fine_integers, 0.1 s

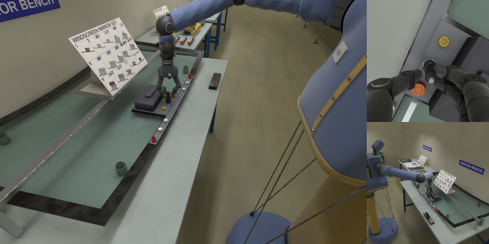R 742 -414 104, 0 1 -100, 94 33 1, 21, tips 0 -22 176, 15 22 178, -15 21 178. Base. Camera 444 540 701, 17 -76 -63, -98 -22 0
74155,-41369,10449,-18114,-25652,-134,2114,0,-2216,17636,1517,2178,17842,-1517,2118,17793,0,0,0

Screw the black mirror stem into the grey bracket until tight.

74240,-41455,10490,-12168,-28914,-128,2073,0,-2228,17634,1517,2148,17831,-1517,2085,17787,-1,0,2
